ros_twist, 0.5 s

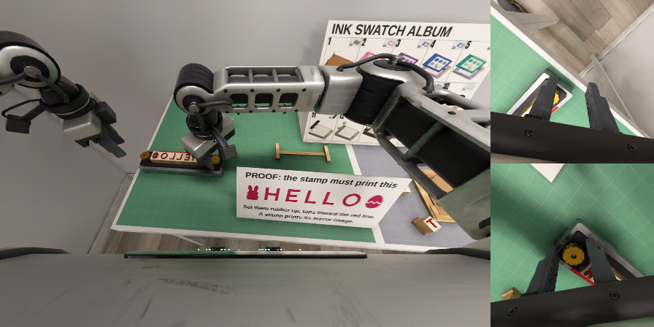R 343 78 45, 0 0 -100, -76 66 0, 36. L 363 327 80, 0 0 -100, 90 44 0, 36. Base. Head 0 59. Camera 108 0 419, 52 0 -86, 0 -100 0

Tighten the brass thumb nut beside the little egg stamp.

right_twist: {linear: {x: 0.000, y: 0.000, z: 0.035}, angular: {x: 0.00, y: 0.00, z: 0.11}}
right_gripper: {position: 0.039}
left_twist: {linear: {x: 0.000, y: 0.000, z: 0.000}, angular: {x: 0.00, y: 0.00, z: 0.00}}
left_gripper: {position: 0.036}
cmd_vel: {linear: {x: 0.000, y: 0.000}, angular: {z: 0.000}}
head: {pan: 0.00, tilt: 0.00}
